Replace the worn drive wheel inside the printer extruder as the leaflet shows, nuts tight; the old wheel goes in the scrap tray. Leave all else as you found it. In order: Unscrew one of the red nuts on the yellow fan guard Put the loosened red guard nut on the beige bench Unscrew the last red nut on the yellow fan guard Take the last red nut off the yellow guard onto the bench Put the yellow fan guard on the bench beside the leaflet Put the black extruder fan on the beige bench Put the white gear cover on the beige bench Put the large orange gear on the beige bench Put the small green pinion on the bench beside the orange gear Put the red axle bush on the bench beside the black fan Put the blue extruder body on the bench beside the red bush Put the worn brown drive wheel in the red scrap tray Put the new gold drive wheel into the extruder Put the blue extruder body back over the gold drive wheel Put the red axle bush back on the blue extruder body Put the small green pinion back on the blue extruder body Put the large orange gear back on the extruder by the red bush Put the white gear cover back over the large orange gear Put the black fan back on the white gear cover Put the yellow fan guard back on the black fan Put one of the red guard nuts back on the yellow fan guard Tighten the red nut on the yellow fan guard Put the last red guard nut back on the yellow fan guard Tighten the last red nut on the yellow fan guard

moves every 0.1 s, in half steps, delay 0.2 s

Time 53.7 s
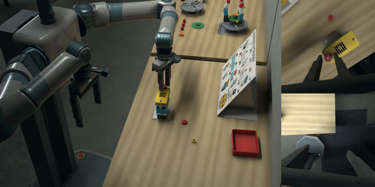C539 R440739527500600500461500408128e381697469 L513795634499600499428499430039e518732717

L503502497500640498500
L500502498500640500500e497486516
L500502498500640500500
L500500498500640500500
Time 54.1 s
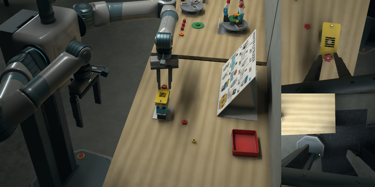C539 R440739527500600500461500408128e381696469 L513795634500600500400500506039e518730717

L500502498500640500500
L501502496500640500500
L503502497500640500500
L503502497500640500500e496494511
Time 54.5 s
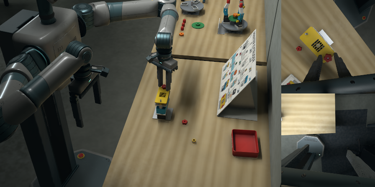C539 R440739527500600500461500408128e381697469 L513795635500600500437500577039e519729717

L502502498500640500500
L500502498500640500500
L500502498500640500500
L501502496498640500500e495490513
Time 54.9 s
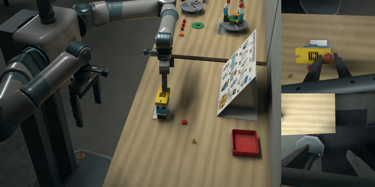C539 R440739527500600500461500408128e381696469 L513795634500600500514500599039e519728717

L501502496498640500500
L501502496500636500500
L500502498500598500500
L502502498500554500500
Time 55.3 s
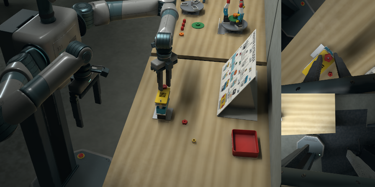C539 R440739527500600500461500408128e381696469 L513795634500600500582500557039e519727717

L502502498
hold
L501502496
hold
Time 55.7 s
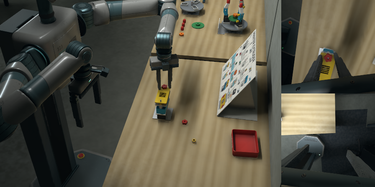C539 R440739527500600500461500408128e381696469 L513795635500600500599500516039e519726717

hold
L501502496502500500475
hold
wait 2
L500502498500496500500
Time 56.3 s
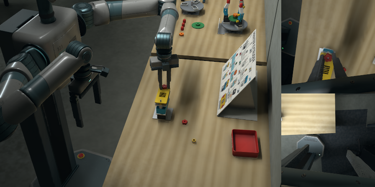C539 R440739527500600500461500408128e381696469 L513795634500600500599500516025e519726717

L500502498500458500500
L500500498500412500500
L500500498500376500500e495502513
L500500498502364500500
L500500498502360500500
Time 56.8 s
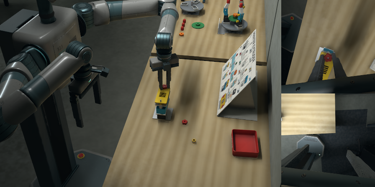C539 R440739527500600500461500408128e381696469 L513795634500600500596500528025e519727717

L500500498502360500500
L500500498502358500500
L500500498502358500500e496502511
L501500496502358500500
